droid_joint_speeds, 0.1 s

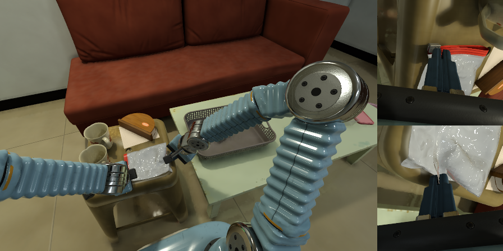R joints 18 17 25 137 -56 8 110, 455 -121 469, 39 35 -85, 71 47 52, 2. L joints -24 22 7 139 -94 30 22, 432 56 467, 50 -5 -86, 87 -1 50, 1. Torso joints 155. Camera 47 -31 1061, 65 -26 -71, -37 -93 0

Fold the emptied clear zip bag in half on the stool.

[0.98, 0.31, 0.94, -0.21, 0.47, 0.21, -0.81, 0.99, 0.00, -0.01, 0.00, -0.02, 0.05, 0.00, -0.05, 1.00, 0.000]
